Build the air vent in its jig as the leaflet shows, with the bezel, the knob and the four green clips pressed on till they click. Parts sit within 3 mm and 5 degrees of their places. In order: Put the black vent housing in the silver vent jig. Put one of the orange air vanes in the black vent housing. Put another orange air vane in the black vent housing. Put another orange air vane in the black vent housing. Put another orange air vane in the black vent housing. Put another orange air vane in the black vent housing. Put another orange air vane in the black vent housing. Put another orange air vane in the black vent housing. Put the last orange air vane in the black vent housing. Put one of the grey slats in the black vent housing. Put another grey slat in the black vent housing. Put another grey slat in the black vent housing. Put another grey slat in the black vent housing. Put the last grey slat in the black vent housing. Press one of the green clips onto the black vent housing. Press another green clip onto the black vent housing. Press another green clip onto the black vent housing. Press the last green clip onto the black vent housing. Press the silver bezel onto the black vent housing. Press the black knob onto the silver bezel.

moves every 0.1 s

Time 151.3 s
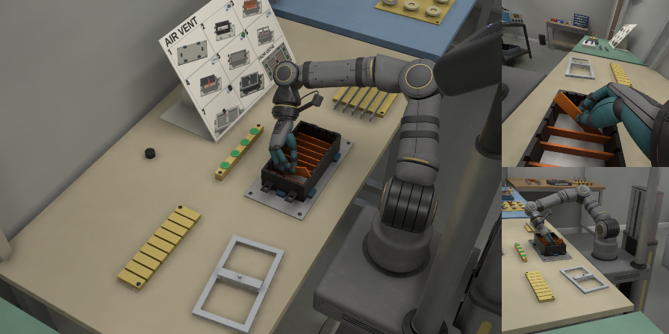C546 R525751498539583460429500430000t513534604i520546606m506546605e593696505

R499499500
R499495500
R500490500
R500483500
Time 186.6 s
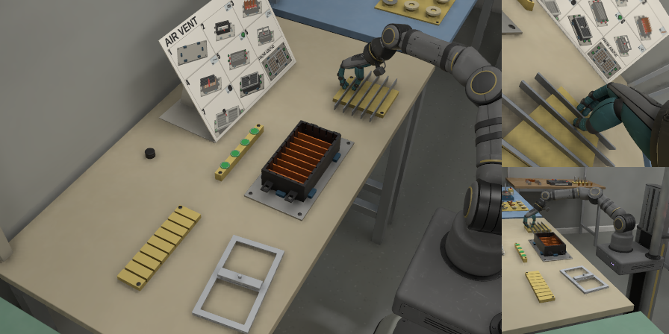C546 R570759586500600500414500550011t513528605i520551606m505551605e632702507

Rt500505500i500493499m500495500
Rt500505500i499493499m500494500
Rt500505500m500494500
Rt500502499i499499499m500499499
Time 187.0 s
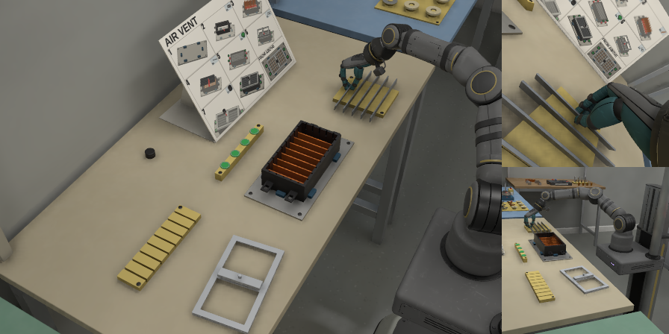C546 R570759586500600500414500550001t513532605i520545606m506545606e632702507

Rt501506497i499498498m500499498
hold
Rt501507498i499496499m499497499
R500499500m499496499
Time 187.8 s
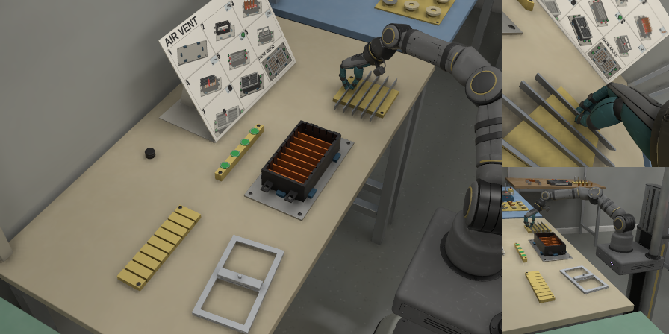C546 R570758586500600500414500550000t513533604i520545606m505545606e632702507

R499474499e500495497
R499461499
R496454489
R490457472
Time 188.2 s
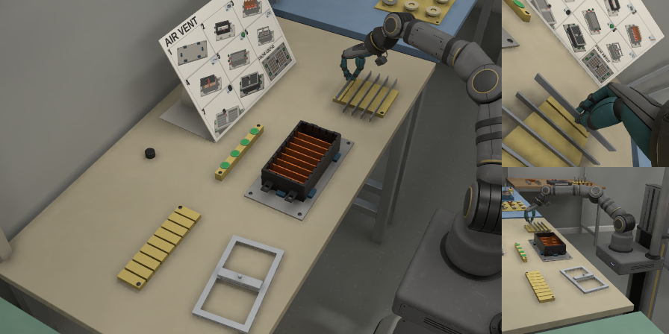C546 R570748585500600500414500550000t513533604i520545606m505545606e632699506

R483466453500500501500
R479479440
R476488433500500501500
R476494429
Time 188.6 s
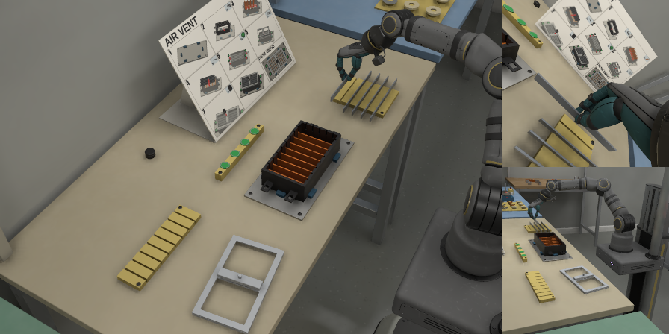C546 R563739569499600501414499550000t513533604i520545606m505545606e635686495

R476496428
R476497428500499501500e500468457
R475497428t500506498e497471456
R475497429e493474454
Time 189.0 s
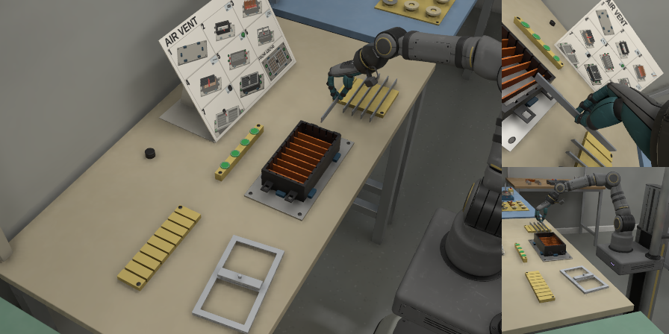C546 R556738549498600502414497550000t513533604i520545606m505545606e635675481

R475497429e490476452
R476497429500500500500e489480452
R476498430
R477499431
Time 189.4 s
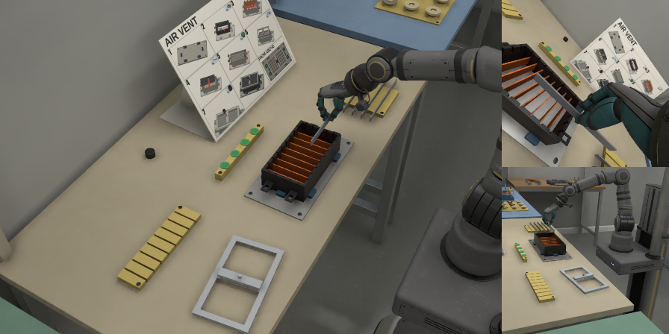C546 R547736524497600503414496550000t512533604i520545606m505545606e632668466

R479504439499500500500
R483510450
R488515465
R493516480
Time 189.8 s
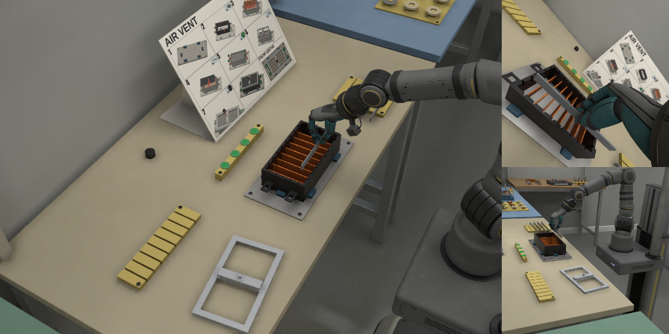C546 R541738507497600502414496550000t512533604i520545606m505545606e631666459

R497513492
R499509497
hold
hold
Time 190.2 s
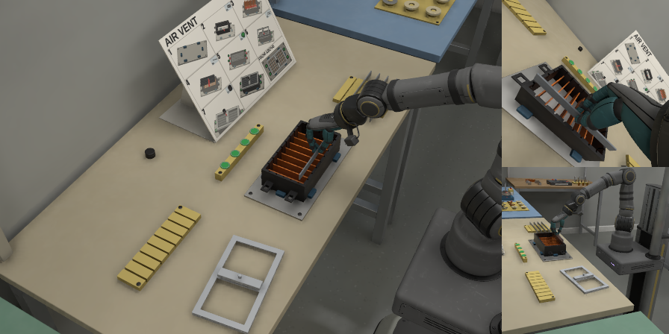C546 R540742504497600502414497550000t512533604i520545606m505545606e629666458

R499501501500500501500
hold
hold
R500500501
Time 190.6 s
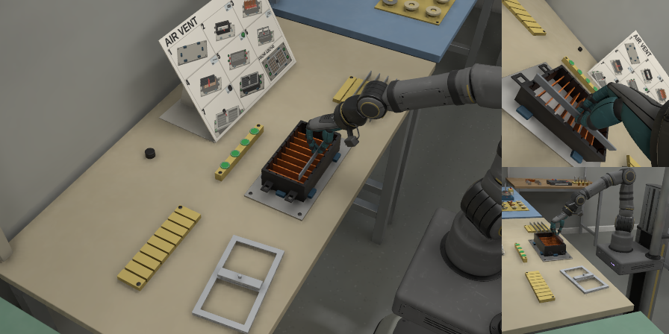C546 R540742504496600502414496550000t512533604i520545606m505545606e629666458

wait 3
R500502501
R500504502
R499506501
R499506501
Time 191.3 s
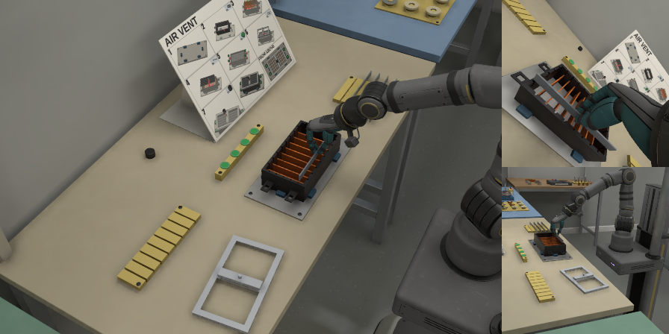C546 R540743505496600502414496550000t512533604i520545606m505545606e629666458

R499506501t499506498i500497499
R499505501
R499504501
R500504500
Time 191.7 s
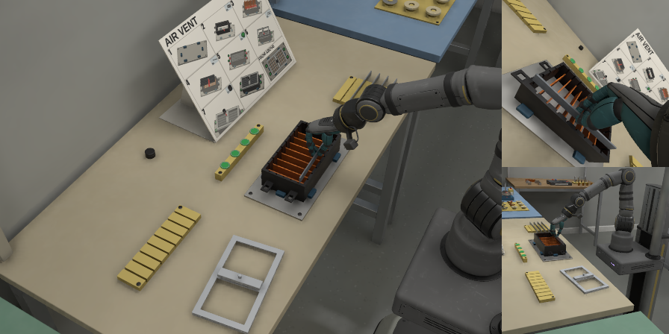C546 R540745505496600502414496550000t512533604i520544606m505545606e627666458

hold
R500503500
hold
hold
hold
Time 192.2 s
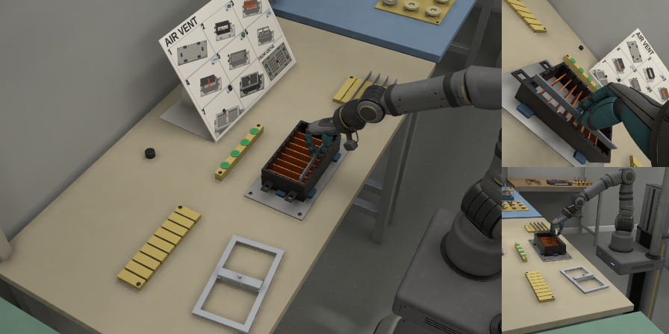C546 R540745505496600502414496550000t511533604i520544605m505545605e627666458

R500500501
R500497501
R500497501500501500500
R500497500500502500500
R500497500500503500500t501506498
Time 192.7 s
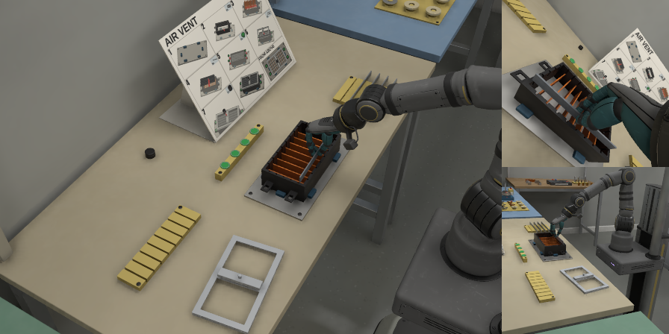C546 R540745505496600502414496551000t511533604i520544606m505545606e627666458

hold
R500498500499502500500
R500499500
hold
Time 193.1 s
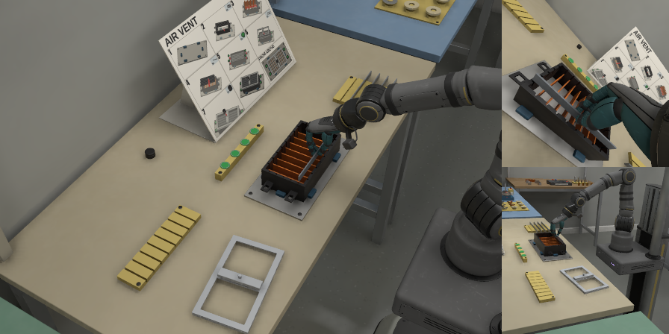C546 R540744504496600502415496553000t512533604i521544606m505545606e628666458

R500500501
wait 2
R499500501501500499500
R499501501502500499500
R499502501
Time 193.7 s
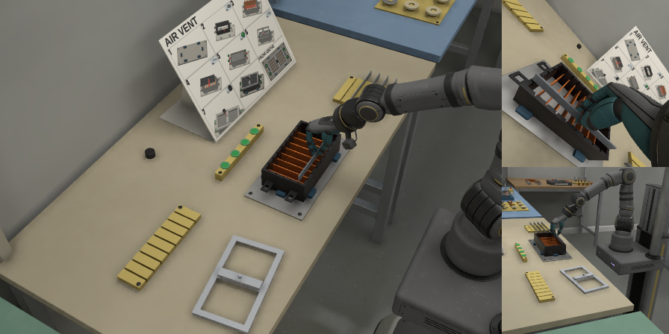C546 R540744505497600502415496553000t512533604i521544606m505545606e627666457

hold
R499503501
R499503501t502506499i499496499m500496498
R499504501
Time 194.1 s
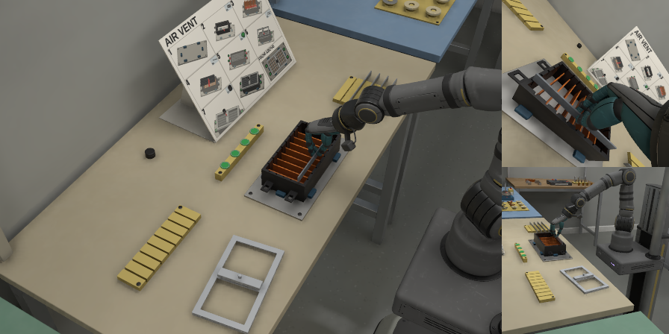C546 R540745505497600503415496553000t512533604i521544606m505545606e626666457

R500504501
R500503500
R500502500500501500500
hold
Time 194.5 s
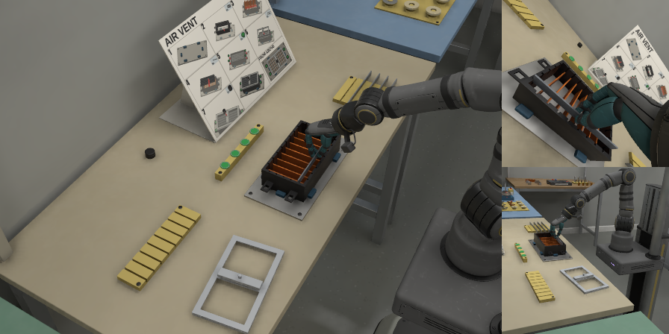C546 R540746505497600503415496553000t512532605i521544606m505545605e626666457

hold
hold
hold
R499500500
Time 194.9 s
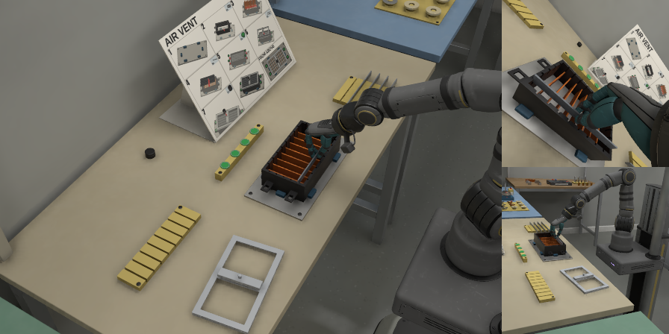C546 R540746505497600503416496554000t512532605i521544606m505545606e625666457

R499500499
hold
R500500500
Rt501505498
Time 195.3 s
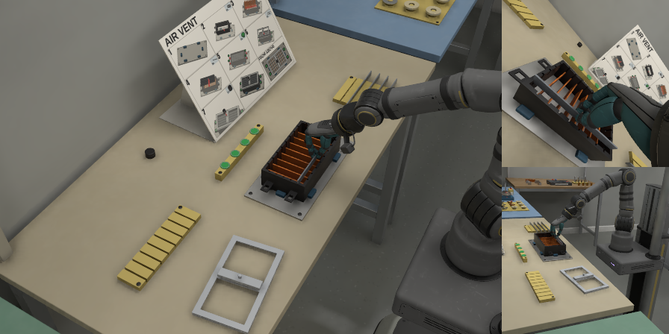C546 R539746504497600503416496554000t513534605i520543605m505543605e625666457

R500500501499500501500
R500500501498500501500
hold
R500499501
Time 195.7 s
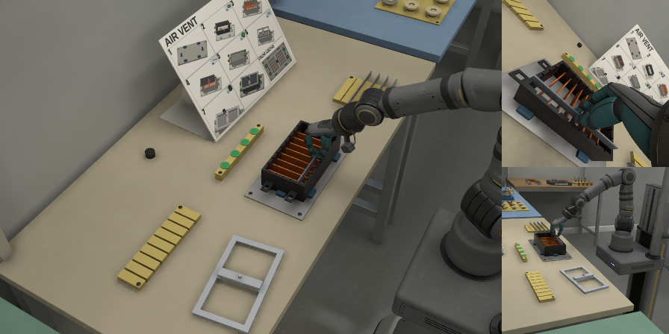C546 R539746504496600502416496554000t513533605i520543606m505544605e626666457

hold
hold
R500500501
hold
hold
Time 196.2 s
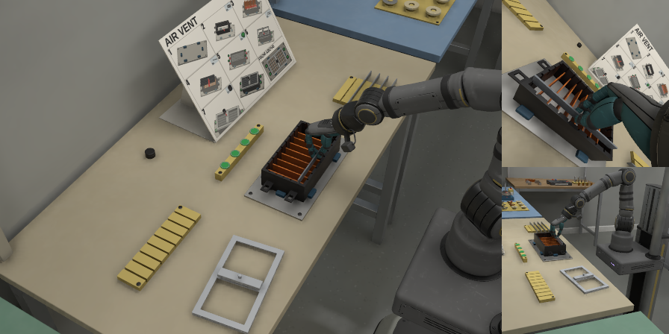C546 R540746505496600502416496554000t513532605i520543606m505544605e626666457

R500501501499500501500
R500502501498500501500
R500504501498500500500
R499504502498500499500t500506498i499498499m500498499
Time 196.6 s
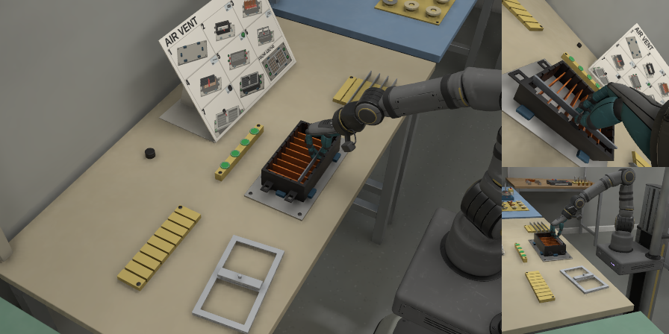C546 R540747505496600500416496554000t513532605i520543606m505544605e625666457

Rt500502500i500499500m500499500
R498501502499500499500t500499500i500501500m500501500
Rt500497500i500502500m500502500
Rt500497500i500503500m500502500
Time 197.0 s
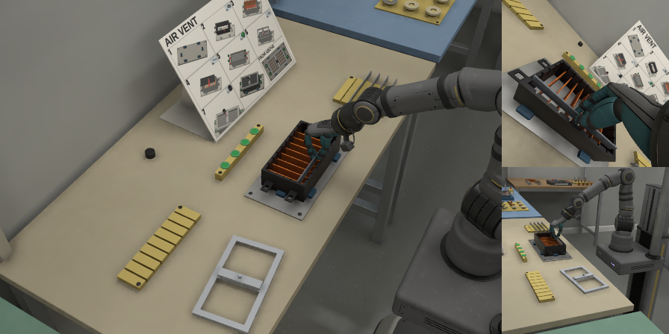C546 R539747505497600499416498554000t513532605i520544606m505545605e624666457

R499500501t500497500i500503500m500503500
Rt500496500i500504500m500504500
Rt500495500m500503500
hold
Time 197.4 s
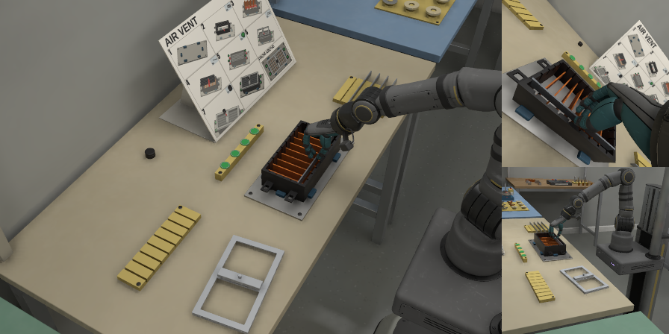C546 R539747505497600499416498554007t513529604i520548605m506549605e623666457

Rt500496500
R500499500t500495501
R500493500
R501485502t500493501i500503500m500502500
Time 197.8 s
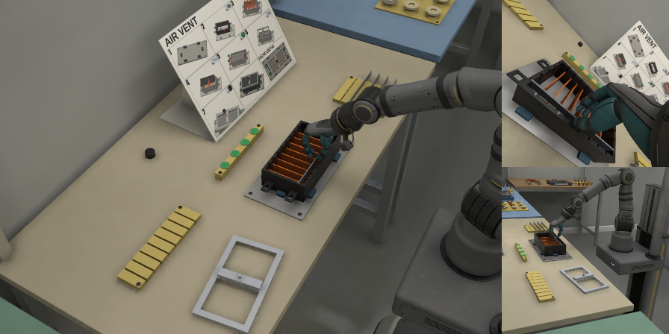C546 R539747505497600499416498554009t513528604i520549606m506549605e624666457

R506479512e512501504
R511477525t500499500m500502500
R518483540500500499500t500503500
R523490552500499499500t500504500
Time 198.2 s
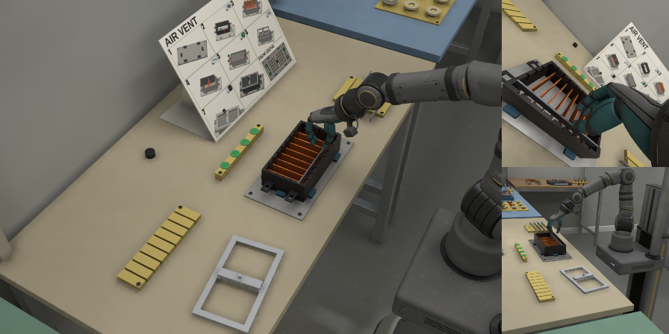C546 R542741511497600499416498554015t513524605i520552606m506552605e627666459

R526497560
R528500564501499499500
R529503565501499499500
R531504566501499499500
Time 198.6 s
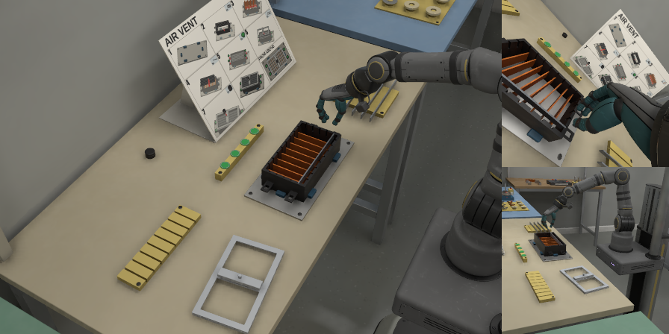C546 R550739530497600499415498552013t513526605i520552606m506552605e629668468

R531505566
R531505565501499499500
R530504565e514527543
R530504565501499498500e511530542
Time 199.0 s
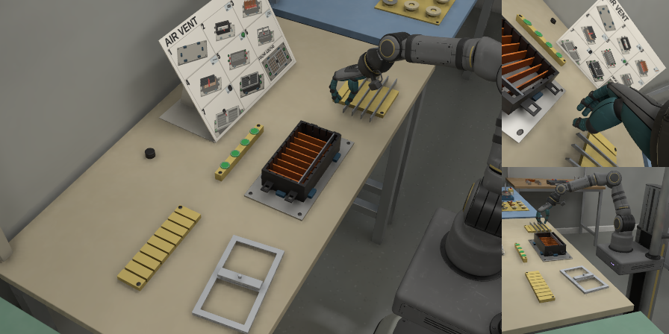C546 R560741551498600500414499551013t513526605i520552606m506552605e635675482

R529503565
R529504564
R529508563501500499500
R527514558
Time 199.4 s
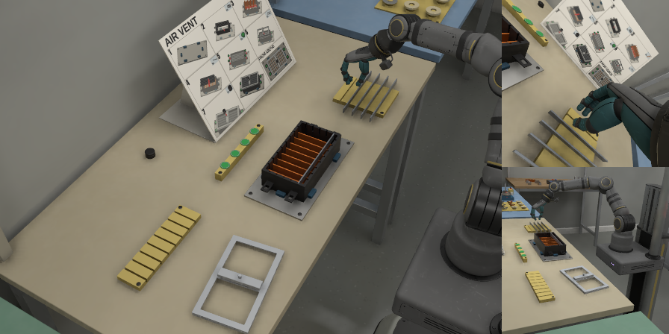C546 R570742571500600500414500551013t513526605i520552606m506552605e636686495

R520525543
R512534526501500499500
R505536512
R502533505
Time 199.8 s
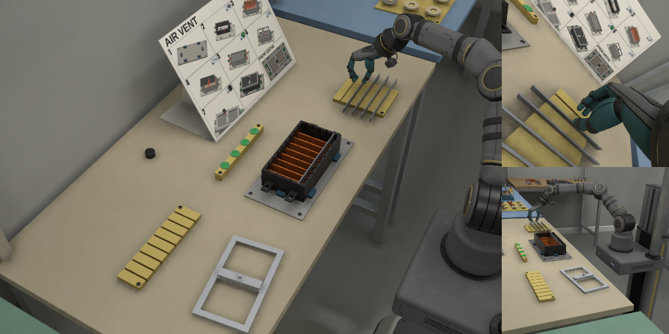C546 R575751582500600500414500550013t513526605i520552606m506552605e636695502

R500526502
R500520500
R500512500
R500506500
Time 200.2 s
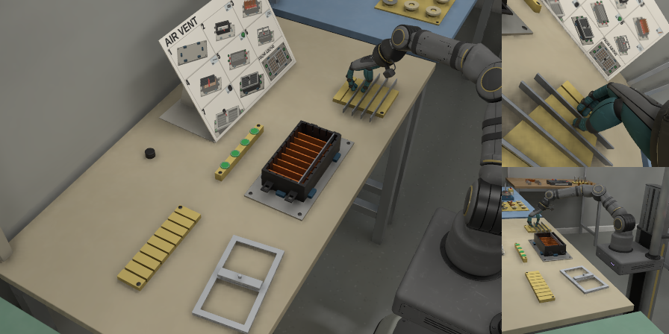C546 R576758582501600500414500550013t513526605i520552606m506552605e636697504

hold
hold
hold
R499501500499500501500
Rt500504500i500496500m500497500
